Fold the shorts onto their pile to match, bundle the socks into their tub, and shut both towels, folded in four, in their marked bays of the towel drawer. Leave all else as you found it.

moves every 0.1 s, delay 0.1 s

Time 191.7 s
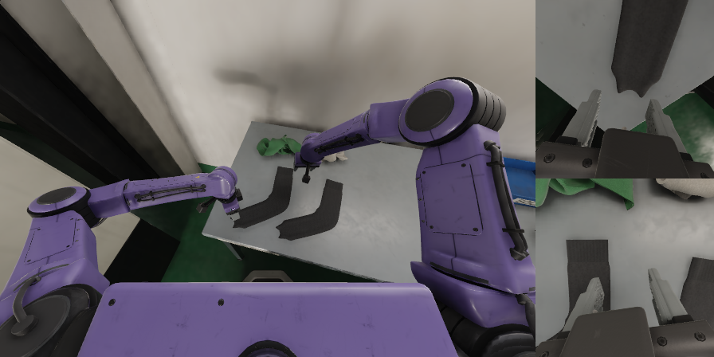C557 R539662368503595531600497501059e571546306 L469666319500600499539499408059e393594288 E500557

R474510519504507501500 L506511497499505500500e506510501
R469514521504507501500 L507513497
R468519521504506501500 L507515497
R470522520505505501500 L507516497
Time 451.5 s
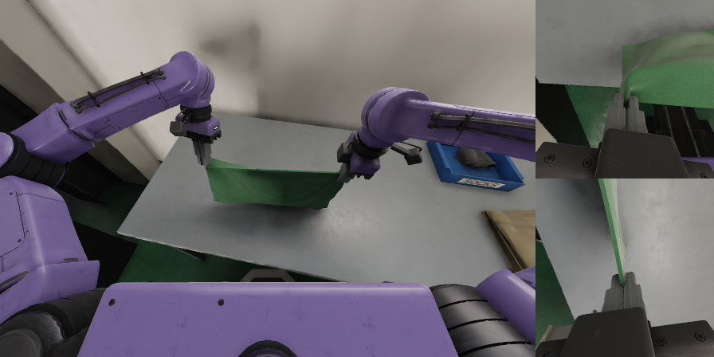C557 R553604316499600507513493599005e622538266 L456604331492595470594497466005e397560294 E500557

hold
R501507505 L501508505501500500500
R502515511 L502515510502500499500
R503520517 L503520516503500499500
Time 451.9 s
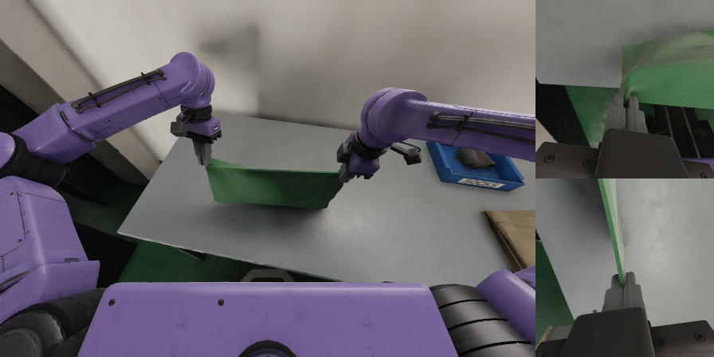C557 R553606317499600507513493599005e622538267 L457606332492595471594497466005e397562295 E500557

R503520521499500500500 L503520521504500499500
R503517525 L503517525504501499500e508518508
R504514528498500500500e490504520 L503515528505501499500
R505512532498500499500e490505521 L504513531505502498500
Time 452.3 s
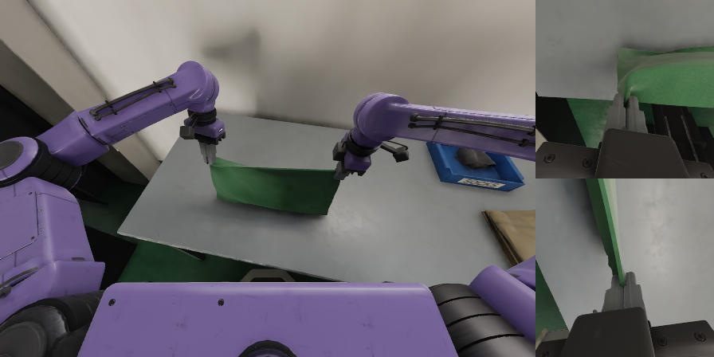C557 R554612325499600505513495599005e620539272 L458612340493596474594497465005e400567297 E500557

R506511535497500499500 L504512535505501498500
R506512536 L505511537505502498500
R506512537498500500500 L505512538505501498500
R505513536498499500500 L505513537505502498500
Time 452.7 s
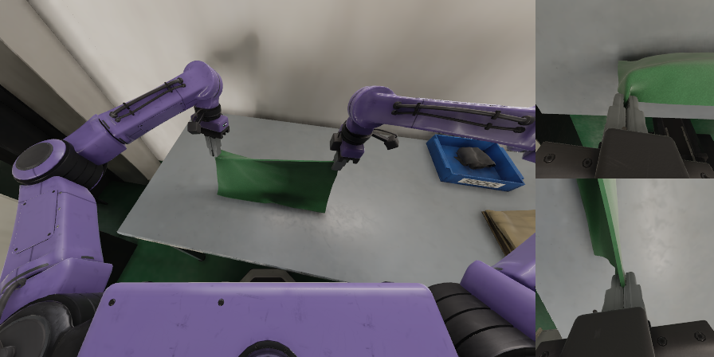C557 R556616336500600501513499599005e615540280 L459615351495598479593497463005e405571301 E500557

R504514536 L505514536505502498500e522516511
R504515535499500500500 L505515535506502498500
R505516534 L505516534506502498500
R505516533 L505517533506503498500
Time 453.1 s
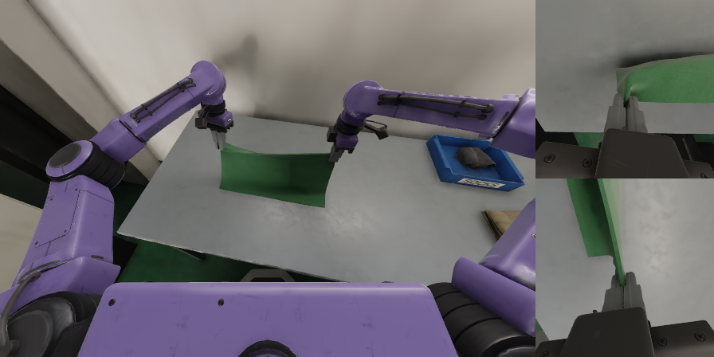C557 R557621348500600499512501599005e609543287 L461620363497599484592497461005e412576304 E500557

R505517532e487514519 L504518532506503498500
R505519532e486516519 L504519531506503498500
R505521532e486518519 L503520530506503498500
R505522531 L504521531506503498500
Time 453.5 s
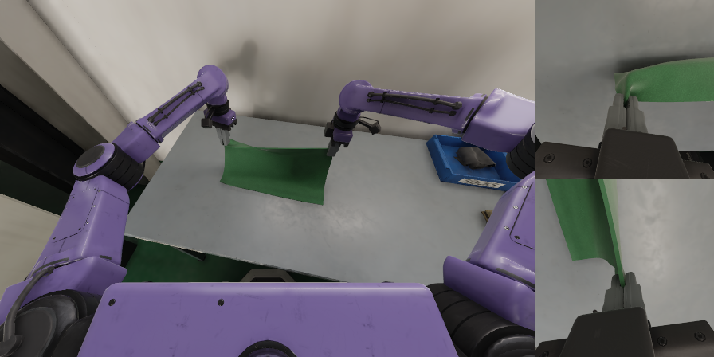C557 R559627359500600499512501599005e604547294 L462626373499599490591497458005e419580307 E500557

R505520529 L504521530506503499500
R503514520 L503515521505502499500
R502507511 L501508511
hold
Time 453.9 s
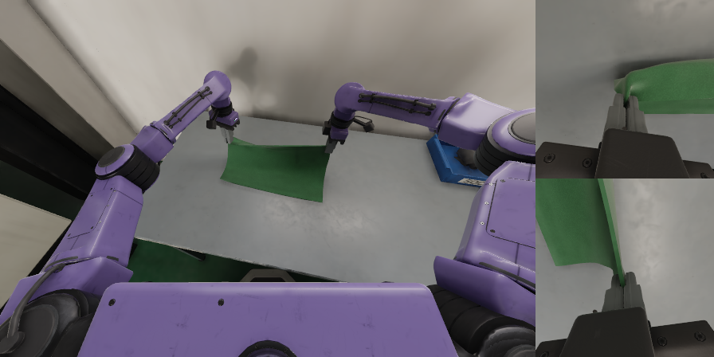C557 R560633366500600499512501599005e600552298 L463632381500600495590498456005e425582308 E500557

hold
hold
R500500500
hold
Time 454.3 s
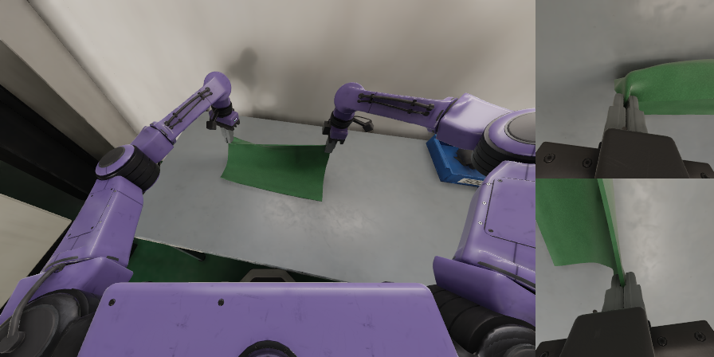C557 R560633366500600500512500599005e600552298 L463632381500600496589498455005e425582308 E500557

hold
R499505494505501499500 L499504496502503499500e491510496
R497510488509501498500 L498509492504506497500e480513493
R496514483513501497500 L497513489505508496500e474517490
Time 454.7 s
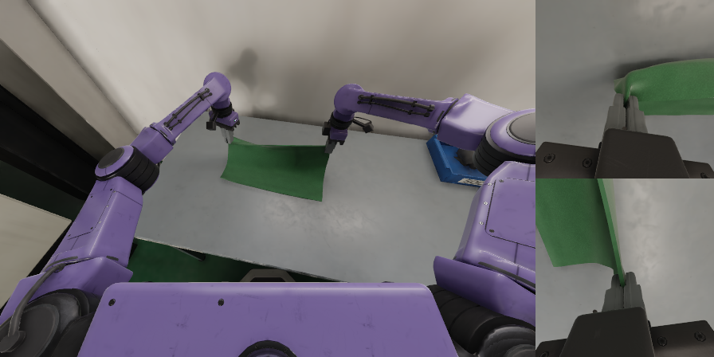C557 R560634365501600504513496599005e602551297 L463633380501600497588498453005e423585307 E500557

R495514481514501497500 L496514487505508496500
R494515480514502497500 L496515487505509496500
R495516480514502498500 L496515487505509496500
R495516480514502498500e510496490 L497515487505509496500
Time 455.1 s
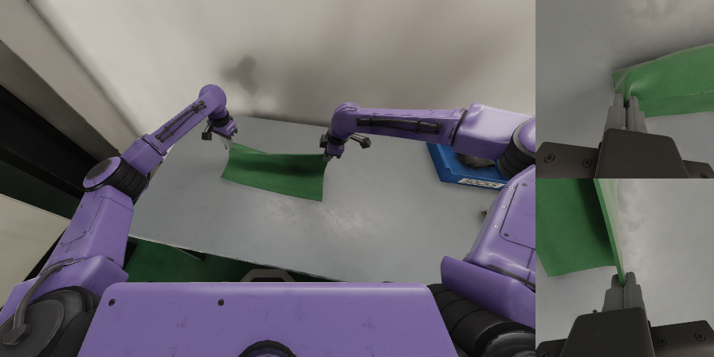C557 R558640359505598520515480597005e606549293 L462638376506600503583497444005e414589303 E500557

R495515480514501498500e509497491 L496516487505509496500
R495514480514501497500e506498494 L496516486506509496500
R496514480514502497500 L496515487506509496500
R496514480514502497500 L496515487506509495500
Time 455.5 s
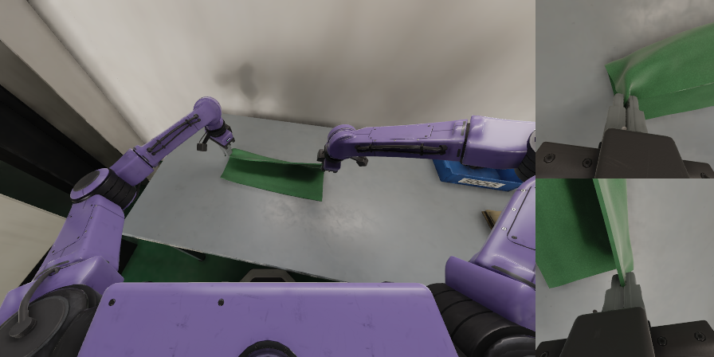C557 R557645353508593535515464592005e609548291 L460643372511599509577498436005e406594298 E500557

R496514481514502498500 L496515487505509495500
R495514481514501498500 L496515487505509496500
R495514481514502498500 L496514488505509496500e484513483
R495514481514502497500 L496514488505510496500
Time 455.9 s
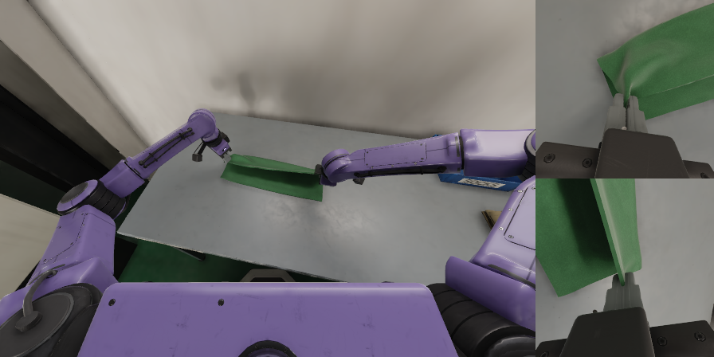C557 R555650347511586549516450585003e609549291 L459648368517598514570498428005e400597292 E500557

R496513482514502497500 L496514488505509496500
R496509487510501498500 L497510491504506497500
hold
R499501497503500500500
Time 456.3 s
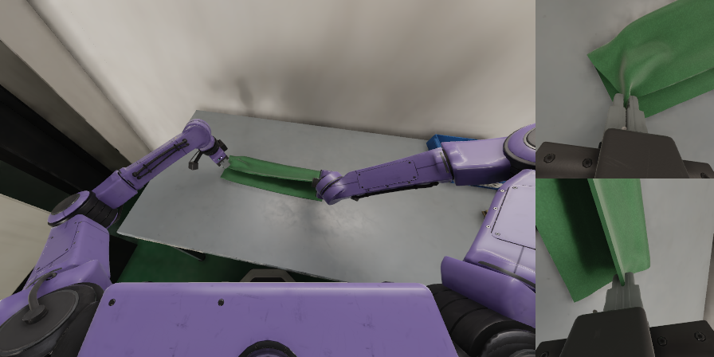C557 R554653342514579559516439578003e608552294 L458652364521596517564499423005e396600287 E500557

hold
R501500500
hold
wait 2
R499504497503500499500 L499503495500501499500
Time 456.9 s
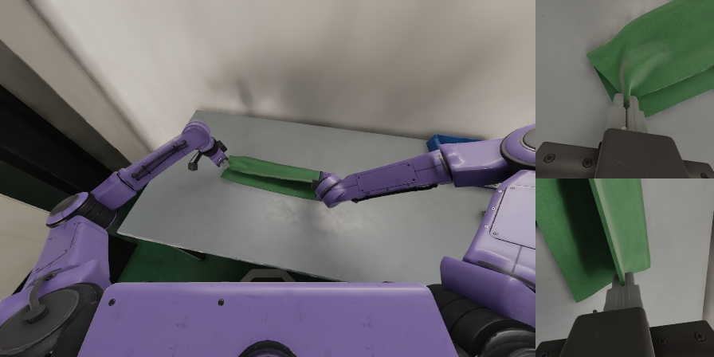C557 R554653342514579560516438577003e608552293 L458652364522596517564499423005e396600287 E500557

R498507494506500499500 L498507491501502499500
R497510490508499498500 L497510488501503498500
R497509490509499498500 L498511487502503498500
R497510489509499498500 L498512487502503497500
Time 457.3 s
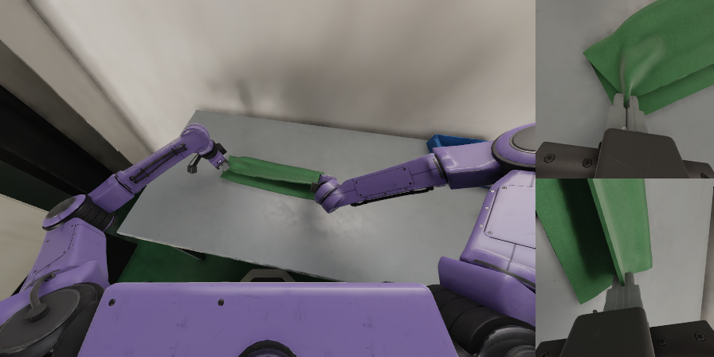C557 R554656340515575565515434573003e606556296 L458654362523596517562499422005e393601284 E500557

R497510490509499498500 L498512487502502497500
R498511489509499498500 L498511488502502497500
R498510489509499498500 L498511488502502498500e493506487
R498507492507500499500
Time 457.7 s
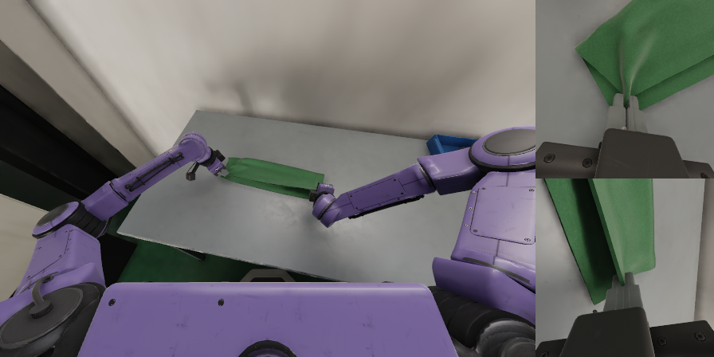C557 R553659337516568572513427567003e604562299 L457658357527594519560499420005e390602280 E500557

L499504495
hold
hold
hold
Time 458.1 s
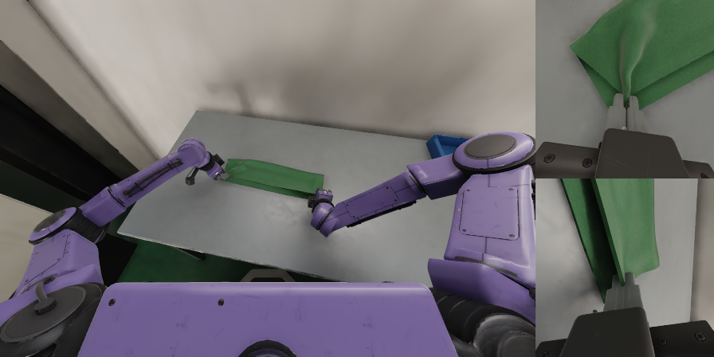C557 R553661335516564575512423563003e603564299 L457659356528594520559499419005e390603279 E500557

hold
R500500499 L499500497
R499500498 L498500494
R499500497 L497500492
R499499496 L497500491
